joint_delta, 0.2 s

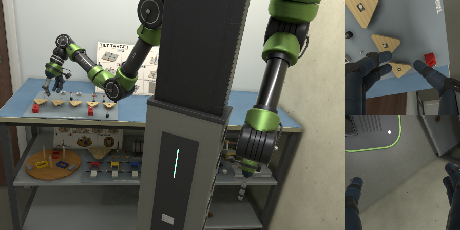R joints 0 -47 123 0 -104 0, 128 -220 758, 21 0 -98, 98 0 21, 126, tips 0 -75 146, 12 74 147, -12 74 147. L joints 80 20 96 -40 -109 -91, 104 743 950, 6 19 -98, -100 -3 -6, 33, tips 0 26 145, 12 -25 146, -12 -24 147. Torso joints 653. Base. Camera -948 -214 1509, 86 28 -42, 36 -93 12

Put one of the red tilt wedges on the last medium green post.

R501500500499500499500i500500500m500500500 L552577364485489493501t500500500i500500500m500499500 B500500500
